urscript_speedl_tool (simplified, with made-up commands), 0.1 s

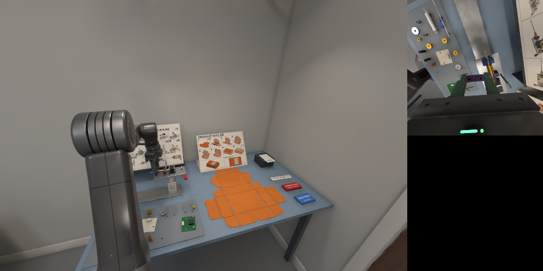R -268 469 625, -1 100 -1, 1 1 100, 39. Camera 707, 0 40 92, 100 0 0

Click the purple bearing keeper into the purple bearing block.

speedl(in_tool([-0.095, 0.150, -0.025, -0.01, 0.00, -0.76]), a=5)
rq_move(254)
